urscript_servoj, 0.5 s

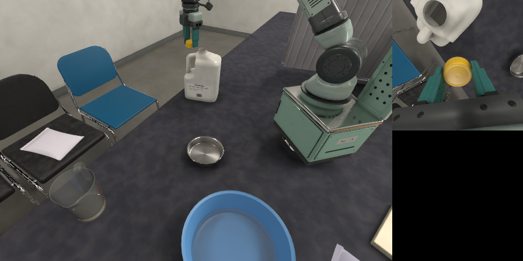R joints 55 39 16 74 -11 68 -65, 402 -433 330, 0 0 -100, -45 89 0, 47. Camera 593 459 651, -17 -71 -69, -97 23 0
servoj([0.9568, 0.6841, 0.2845, 1.2978, -0.1887, 1.1866, -1.1346])
rq_move(128)

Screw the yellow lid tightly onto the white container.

servoj([1.0585, 0.6744, 0.3624, 1.3075, -0.2359, 1.2034, -1.5247])
rq_move(156)
